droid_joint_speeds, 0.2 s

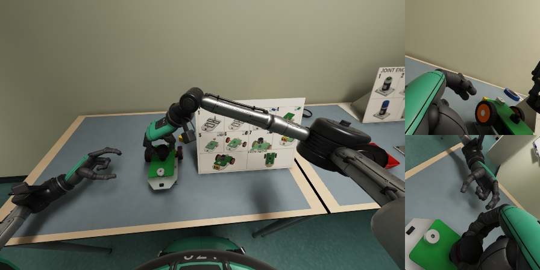R joints 73 19 -75 97 84 -61 -28, 406 129 961, 6 7 -100, -13 99 6, 33, tips 15 23 124, 23 70 126, 6 71 125, -10 41 61, -21 40 55. L joints -24 42 17 96 141 -57 -35, 386 310 908, 13 -96 -26, -96 -6 -26, 71, tips 15 -4 124, 23 -89 125, 7 -90 125, -10 -40 66, -21 -39 60. Torso joints 288. Base. Head -2 42. Camera 118 -2 1343, 68 -2 -73, -3 -100 0

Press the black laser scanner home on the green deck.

[0.12, -0.36, -0.02, -0.47, 0.05, -0.20, 0.26, 0.82, 0.000, 0.011, -0.003, 0.000, -0.006, -0.004, 0.000, -0.005, 0.000, 0.000, 0.000, -0.005, -0.002, -0.001, -0.006, -0.01, 0.00, 0.00, 0.01, 0.00, 0.01, 0.00, 0.27, 0.000, 0.000, 0.000, 0.000, 0.000, 0.000, 0.000, 0.000, 0.000, 0.000, 0.000, 0.000, 0.000, 0.000, 0.000, 0.000, 0.000, 0.000, 0.00, 0.00, 0.00]
